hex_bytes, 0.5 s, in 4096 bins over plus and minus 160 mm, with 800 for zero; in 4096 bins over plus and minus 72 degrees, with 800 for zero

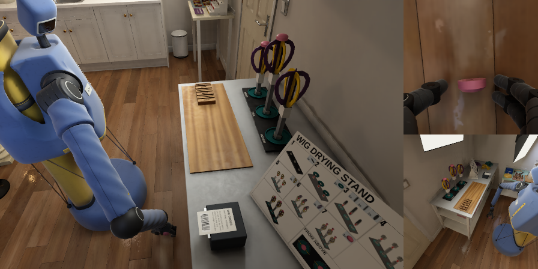R -283 1522 673, -2 99 12, 100 2 0, 76, tips 0 -50 177, 15 48 178, -15 48 178. Base. Camera 1556, -2 68 74, 100 2 0

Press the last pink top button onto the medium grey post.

7F67FE81781287586F80E800800800800800800800800800800800800
